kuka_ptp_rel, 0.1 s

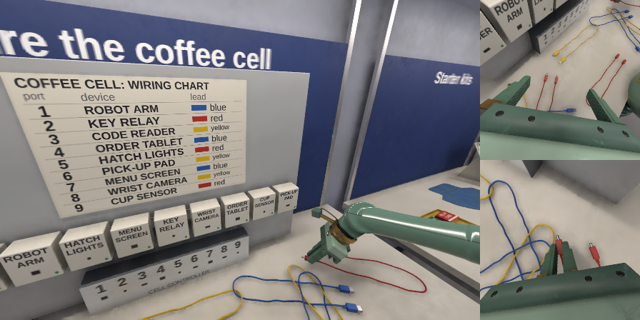R joints 48 83 -55 100 116 -59 -22, 477 -424 48, 34 35 -87, 72 -70 0, 11. L joints 102 91 -86 121 137 -74 -17, 425 316 215, 29 -57 -77, -89 -45 0, 110. Torso joints 284. Base. Head -24 20. Camera 173 -38 540, 86 -38 -34, -40 -92 0

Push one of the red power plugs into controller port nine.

R: PTP_REL {A1 0.53, A2 -0.90, A3 -0.27, A4 2.98, A5 -5.72, A6 0.29, A7 9.02}
R: GRIP(0.4)
